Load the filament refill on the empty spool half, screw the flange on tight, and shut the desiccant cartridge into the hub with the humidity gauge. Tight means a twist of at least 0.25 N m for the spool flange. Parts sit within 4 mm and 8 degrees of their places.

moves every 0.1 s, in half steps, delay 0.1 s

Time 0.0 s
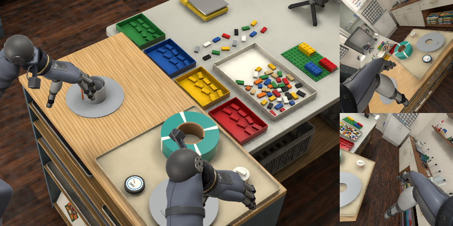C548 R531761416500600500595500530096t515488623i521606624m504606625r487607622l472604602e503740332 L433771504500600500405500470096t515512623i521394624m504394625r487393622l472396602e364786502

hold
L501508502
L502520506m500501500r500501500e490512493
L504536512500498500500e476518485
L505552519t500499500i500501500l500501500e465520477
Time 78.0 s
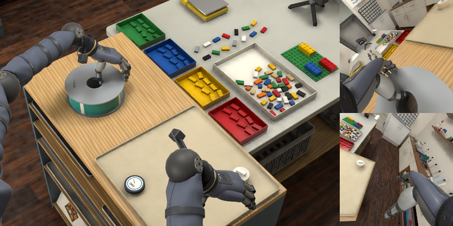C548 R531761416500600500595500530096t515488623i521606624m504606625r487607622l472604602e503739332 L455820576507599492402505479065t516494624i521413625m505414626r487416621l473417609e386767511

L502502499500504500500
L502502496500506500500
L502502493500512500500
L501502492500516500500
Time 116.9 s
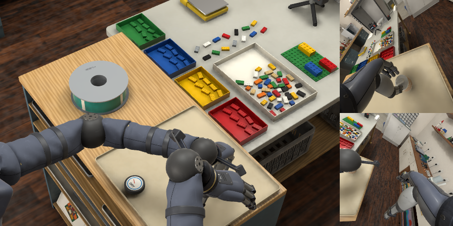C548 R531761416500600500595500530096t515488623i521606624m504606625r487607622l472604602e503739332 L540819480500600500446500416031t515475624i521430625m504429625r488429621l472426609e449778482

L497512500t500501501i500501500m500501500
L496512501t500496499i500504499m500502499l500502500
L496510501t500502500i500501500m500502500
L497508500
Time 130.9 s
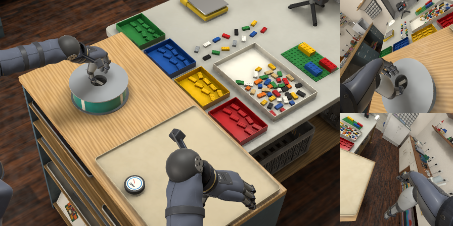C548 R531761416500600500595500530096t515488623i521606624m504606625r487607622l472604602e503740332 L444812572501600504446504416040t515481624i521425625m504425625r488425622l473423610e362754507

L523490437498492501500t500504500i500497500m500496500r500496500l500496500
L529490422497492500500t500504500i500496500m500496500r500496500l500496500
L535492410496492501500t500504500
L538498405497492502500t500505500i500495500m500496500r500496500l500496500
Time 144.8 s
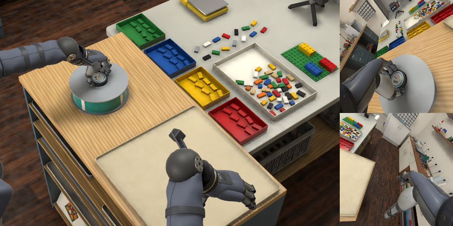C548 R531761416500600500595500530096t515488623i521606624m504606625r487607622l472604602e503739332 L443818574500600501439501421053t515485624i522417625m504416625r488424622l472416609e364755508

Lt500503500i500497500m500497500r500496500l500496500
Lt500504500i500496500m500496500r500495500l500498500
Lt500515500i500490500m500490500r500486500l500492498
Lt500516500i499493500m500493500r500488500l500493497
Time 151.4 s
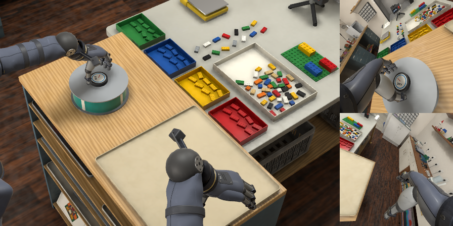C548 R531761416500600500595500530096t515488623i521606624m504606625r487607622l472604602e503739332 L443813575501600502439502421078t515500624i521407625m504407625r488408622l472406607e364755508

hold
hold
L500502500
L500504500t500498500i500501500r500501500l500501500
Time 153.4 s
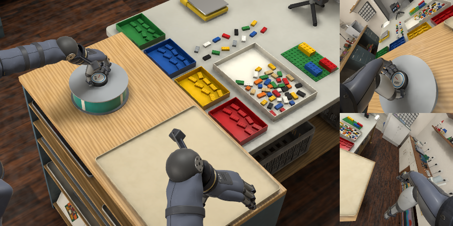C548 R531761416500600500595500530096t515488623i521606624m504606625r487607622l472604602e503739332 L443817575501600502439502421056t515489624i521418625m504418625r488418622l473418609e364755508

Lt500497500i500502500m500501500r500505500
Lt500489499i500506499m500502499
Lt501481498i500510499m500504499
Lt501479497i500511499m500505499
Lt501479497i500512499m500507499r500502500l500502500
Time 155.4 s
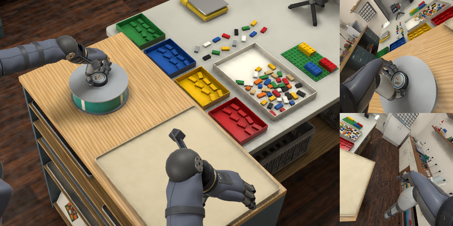C548 R531761416500600500595500530096t515488623i521606624m504606625r487607622l472604602e503739332 L443816575501600502439502421058t515490624i521416626m503417626r488423622l473421609e364755508

Lt500511500i500491500m500490500r500484500l500485498
Lt500508500i500493500r500487500
hold
hold
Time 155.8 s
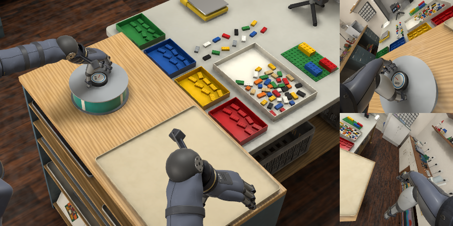C548 R531761416500600500595500530096t515488623i521606624m504606625r487607622l472604602e503739332 L443816575501600502439502421078t515500625i521407626m503407626r488406622l472406607e364755508

L500496500t500502500i500498500m501498500r500498500l500498499
L500488500
L500474497t500505500i500494500m500494500r500494500l500495498
L502460493
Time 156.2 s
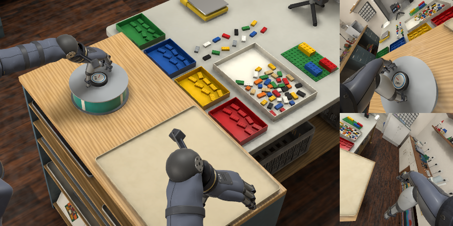C548 R531761416500600500595500530096t515488623i521606624m504606625r487607622l472604602e503739332 L443815575501600502439502421083t515503625i521405626m504405626r488404622l472403606e364755508

L503454488t500505500i500495500m500495500r500495500l500496498
L505456484500504500500
L506460478498506501500t500502500i500498500m500497500r500497500l500498499
L506460468498508501500
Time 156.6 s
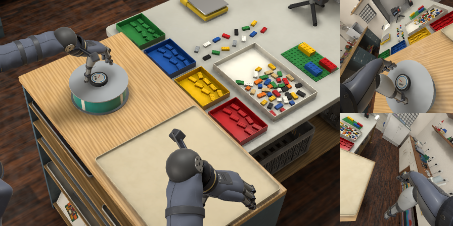C548 R531761416500600500595500530096t515488623i521606624m504606625r487607622l472604602e503739332 L444806572501600502438502422095t515508624i522398625m504399626r488398622l472399604e362753507

L503460455498508501500t500501500i500499500m500498500l500499499
L502462443500508500500t500501500
L505466431500508500500t500502499i500497499m500498499r500498500l500498499
L509472423498510501500
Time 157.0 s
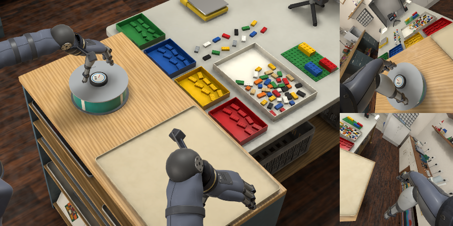C548 R531761416500600500595500530096t515488623i521606624m504606625r487607622l472604602e503739332 L445798562500600502433502425096t515510624i522397625m504397626r488396622l473400605e358750505

L511478416498510501500t500501500m500498500
L510484411497508500500e476492488
L509490413497508500500t500501500i500499500r500499500
L507494424498506501500
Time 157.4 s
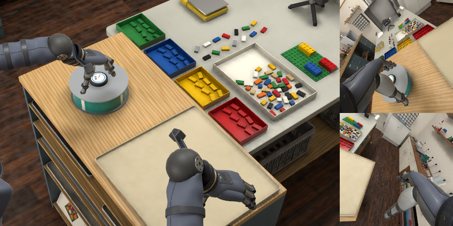C548 R531761416500600500595500530096t515488623i521606624m504606625r487607622l472604602e503739332 L447793543500600501429501430096t515511623i522395625m504394625r488394622l472396603e352747502

L508498441498504501500l500499500
L506496458
L503498475498502501500
hold
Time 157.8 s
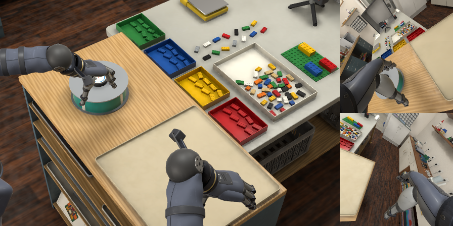C548 R531761416500600500595500530096t515488623i521606624m504606625r487607622l472604602e503739332 L448792532500600501427500432096t515512623i522396625m504394625r487393622l473397603e350746501

hold
hold
hold
hold
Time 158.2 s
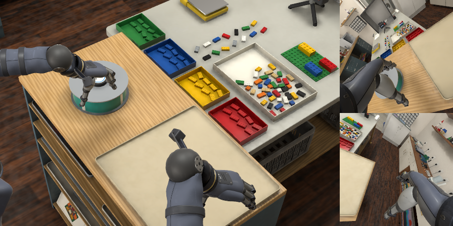C548 R531761416500600500595500530096t515488623i521606624m504606625r487607622l472604602e503739332 L448793531499600500427500432096t515512623i522396625m504394625r487393622l473397603e350746501

hold
hold
hold
hold
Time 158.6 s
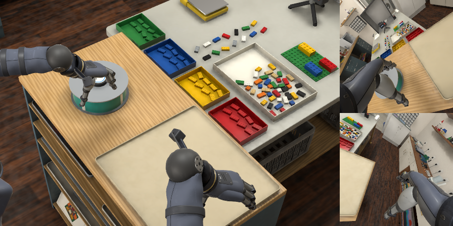C548 R531761416500600500595500530096t515488623i521606624m504606625r487607622l472604602e503739332 L448793531499600500427500432096t515512623i522396625m504394625r487393622l473397603e350746501

done
